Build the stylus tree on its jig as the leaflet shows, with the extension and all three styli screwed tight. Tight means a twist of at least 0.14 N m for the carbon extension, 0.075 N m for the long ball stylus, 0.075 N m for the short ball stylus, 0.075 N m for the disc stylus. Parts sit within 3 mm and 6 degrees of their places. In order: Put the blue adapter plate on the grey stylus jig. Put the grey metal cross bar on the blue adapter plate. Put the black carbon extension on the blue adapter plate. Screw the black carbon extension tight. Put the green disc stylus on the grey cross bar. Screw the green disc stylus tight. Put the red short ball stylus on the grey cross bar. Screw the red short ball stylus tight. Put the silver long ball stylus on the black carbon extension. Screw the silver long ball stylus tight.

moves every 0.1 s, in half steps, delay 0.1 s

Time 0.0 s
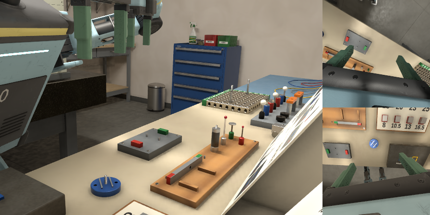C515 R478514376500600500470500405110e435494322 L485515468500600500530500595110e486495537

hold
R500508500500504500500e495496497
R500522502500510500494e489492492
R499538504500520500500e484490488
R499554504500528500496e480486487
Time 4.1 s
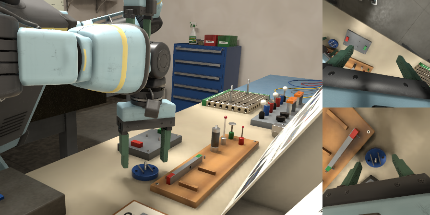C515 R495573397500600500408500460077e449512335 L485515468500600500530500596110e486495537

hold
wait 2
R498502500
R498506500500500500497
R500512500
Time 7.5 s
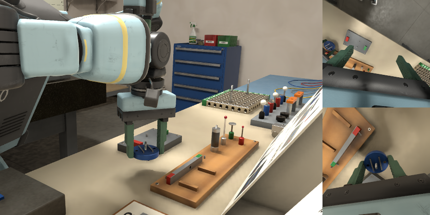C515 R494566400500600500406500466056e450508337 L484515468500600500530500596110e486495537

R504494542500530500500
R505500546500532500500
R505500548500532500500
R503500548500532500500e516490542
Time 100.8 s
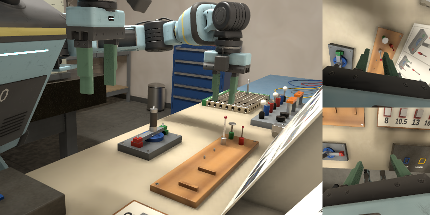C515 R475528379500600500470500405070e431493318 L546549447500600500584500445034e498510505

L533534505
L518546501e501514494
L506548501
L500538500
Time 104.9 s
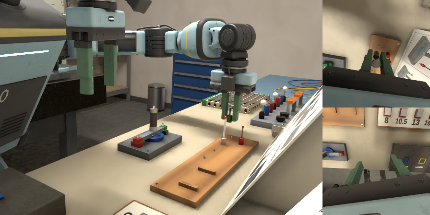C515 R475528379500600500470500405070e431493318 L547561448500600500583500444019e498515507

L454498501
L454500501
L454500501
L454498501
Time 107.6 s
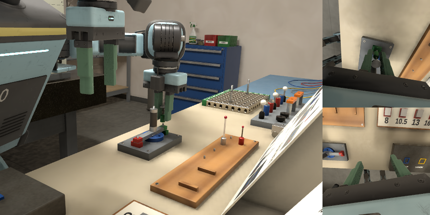C515 R475528379500600500470500405070e431493318 L504563449499600500583501444019e494518525

L502502500
L502502500
L502502500502500498500
L502502500
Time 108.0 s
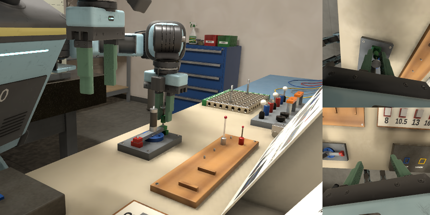C515 R475528379500600500470500405070e431493318 L504564449500600500583500444019e494519524

L500502498
L500504500
hold
L500502500
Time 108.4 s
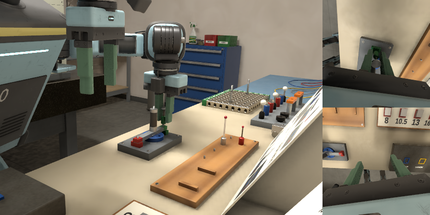C515 R475528379500600500470500405070e431493318 L504564449500600501583500444019e494519524

L500502500
L500502500
L500504500
hold
L500500500
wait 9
L498500500
hold
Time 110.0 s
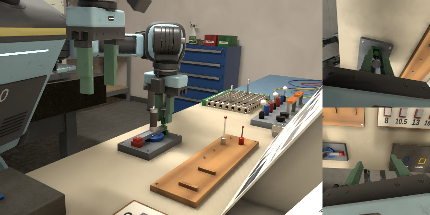C515 R475528379500600500470500405070e431493318 L504565449500600501583500444019e494519524

hold
L500502500
hold
hold
L500502498
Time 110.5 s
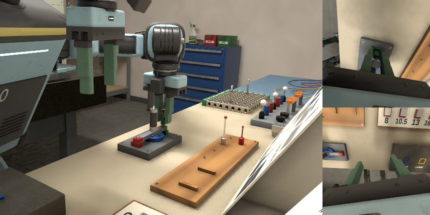C515 R475528379500600500470500405070e431493318 L504565449500600501583500444019e494519524

hold
L500502500
hold
L500502500
L500502500
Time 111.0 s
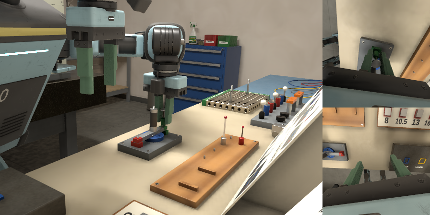C515 R475528379500600500470500405070e431493318 L504565449500600501583500444019e494519524

L500502500
hold
L500502500
hold
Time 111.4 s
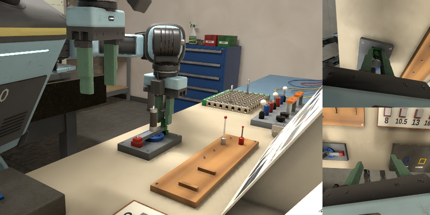C515 R475528379500600500470500405070e431493318 L504566449500600501583500444019e494520524

hold
L500502500
hold
hold
hold
L500504500
hold
hold
L500500500
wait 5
L500500498500500500514
L500500498500500500508
L500500500
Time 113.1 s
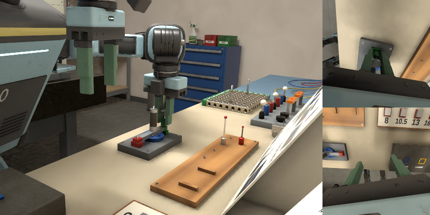C515 R475528379500600500470500405070e431493318 L504566449500600501583500444030e494520524

hold
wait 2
L500500498
hold
hold
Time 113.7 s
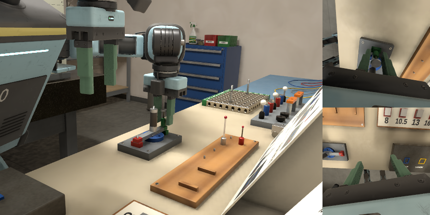C515 R475528379500600500470500405070e431493318 L504566449500600501583500444027e494520524

hold
L500500500500500500497
hold
L500500500500500500497
hold
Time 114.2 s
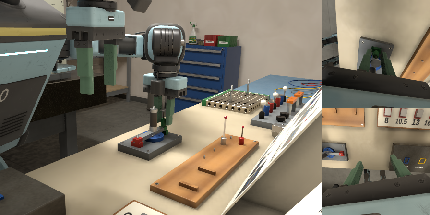C515 R475528379500600500470500405070e431493318 L504566449500600501583500444022e494520524

L500500500500500500497
hold
L500500500500500500497
hold
L500500500500500500497
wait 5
L500500500500508500500
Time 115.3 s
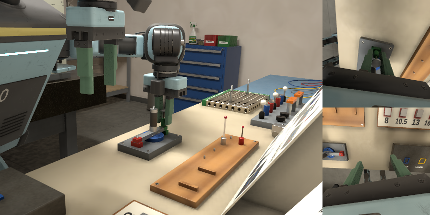C515 R475528379500600500470500405070e431493318 L504566449500600501583500444020e494520524

L500500500500520500500
L500500500500528500500
L500500500500530500500
L500500500500530500500
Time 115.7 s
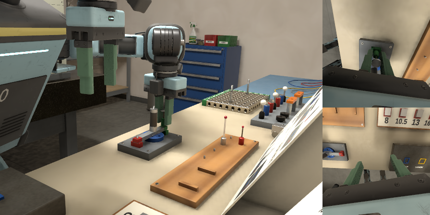C515 R475528379500600500470500405070e431493318 L504566449501600500573500432020e494520524

L500500500500532500500
L500500500500532500500
L500500500500530500500
L500500500500530500500
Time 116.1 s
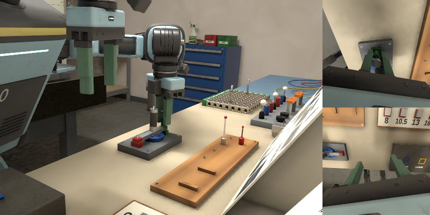C515 R475528379500600500470500405070e431493318 L504566448501600500556500417020e494520524

L500500500500532500500
L500500500500530500500
L500500500500530500500
L500500500500532500500
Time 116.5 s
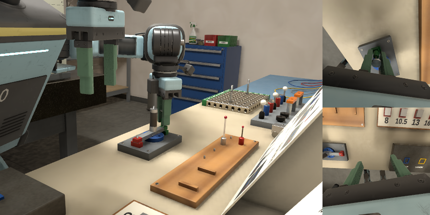C515 R475528379500600500470500405070e431493318 L504566448501600500535500407020e494521524

L500500500500530500500
L500500500500530500500
L500500500500530500500
L500500500502532500500
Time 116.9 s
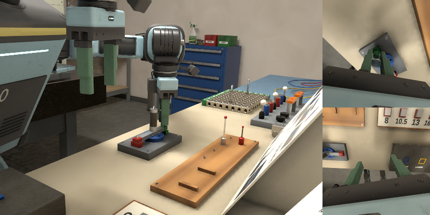C515 R475528379500600500470500405070e431493318 L504566448501600500513500401020e494521524

L500500500502532500500
L500500500500524500500
hold
hold
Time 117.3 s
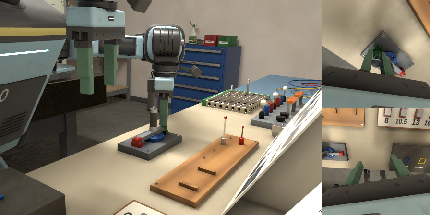C515 R475528379500600500470500405070e431493318 L504566448501600500493500400020e494521524

hold
L500500500500516500500
L500500500500548500500
L500500500500570500500
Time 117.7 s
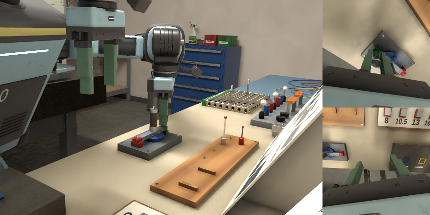C515 R475528379500600500470500405070e431493318 L504566448501600500484500401020e494521524

L500500500502578500500
L500500502502578500500
L498500500500578502500
L500500500500560502500
